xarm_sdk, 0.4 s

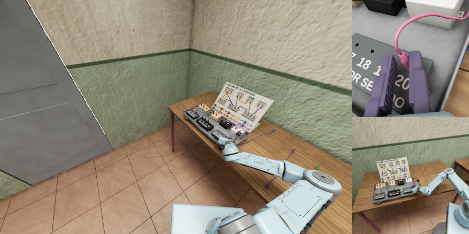R 581 -163 88, 88 -34 -34, -36 -93 0, 16. Base. Camera 25 190 739, 76 5 -65, 6 -100 0
arm.set_servo_cartesian([581.5, -163.4, 88.0, 179.9, -70.3, -20.8])
arm.set_gripper_position(190)
base.move(0.0, 0.0, 0.0)

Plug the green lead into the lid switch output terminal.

arm.set_servo_cartesian([558.5, -157.0, 99.5, 180.0, -70.3, -20.8])
